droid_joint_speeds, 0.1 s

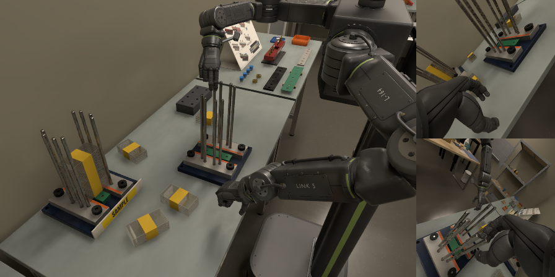R joints 88 11 -87 88 109 -63 -38, 431 122 274, -1 -1 -100, -33 95 0, 22, tips 12 22 104, 20 57 105, 5 57 105, -8 34 56, -18 33 50. L joints 86 119 -134 128 48 -16 12, 248 400 73, 0 0 -100, -96 27 0, 43, tips 13 -11 104, 20 -67 105, 5 -67 105, -8 -34 55, -18 -33 50. Torso joints 850. Base. Camera 103 882 691, 33 -72 -61, -91 -42 1

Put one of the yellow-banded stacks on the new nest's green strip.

[0.02, 0.01, 0.01, 0.01, 0.01, -0.01, 0.01, 0.72, 0.000, 0.000, 0.000, 0.000, 0.000, 0.000, 0.000, 0.000, 0.000, 0.000, 0.000, 0.000, 0.000, 0.000, 0.000, 0.00, 0.00, 0.00, 0.00, 0.00, 0.00, 0.00, 0.47, 0.000, 0.000, 0.000, 0.000, 0.000, 0.000, 0.000, 0.000, 0.000, 0.000, 0.000, 0.000, 0.000, 0.000, 0.000, 0.001, 0.000, 0.000, 0.00]
